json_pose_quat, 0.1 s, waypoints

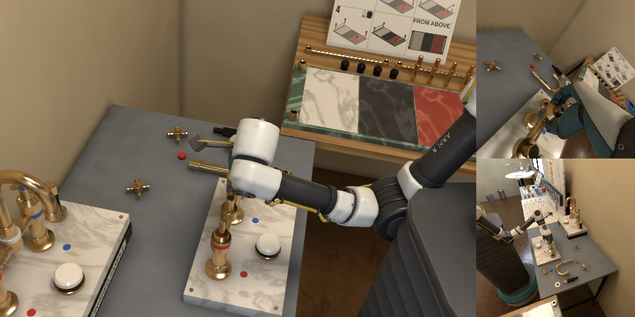R 404 -331 160, -1 0 -100, -4 -100 0, 34, tips 16 20 124, 24 69 126, 6 69 125, -10 43 56, -22 42 51. Base. Camera 531 430 938, -12 -72 -69, -99 8 8
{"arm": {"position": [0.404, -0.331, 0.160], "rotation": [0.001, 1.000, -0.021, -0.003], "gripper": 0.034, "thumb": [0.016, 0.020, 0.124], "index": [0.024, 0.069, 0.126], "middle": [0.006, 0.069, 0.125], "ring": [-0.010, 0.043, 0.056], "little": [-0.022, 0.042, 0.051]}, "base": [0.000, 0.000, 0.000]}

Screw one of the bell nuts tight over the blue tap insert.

{"arm": {"position": [0.404, -0.330, 0.159], "rotation": [-0.001, 1.000, -0.020, -0.004], "gripper": 0.037, "thumb": [0.016, 0.017, 0.124], "index": [0.024, 0.072, 0.126], "middle": [0.006, 0.072, 0.126], "little": [-0.021, 0.041, 0.052]}, "base": [0.000, 0.000, -0.001]}
